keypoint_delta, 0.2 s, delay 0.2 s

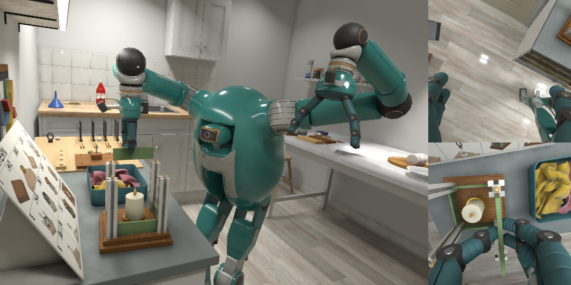R -212 226 780, 0 100 6, -35 -6 93, 0, tips 0 -8 145, 12 9 146, -12 9 146. L 266 113 664, -19 95 -23, -78 0 62, 126, tips 0 75 145, 12 -74 147, -12 -74 147. Base. Camera 451, 2 23 97, 100 -10 0

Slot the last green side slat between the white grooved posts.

R499509498500501508504501500t500518490i500482491m500485493 L500500500 B500500500
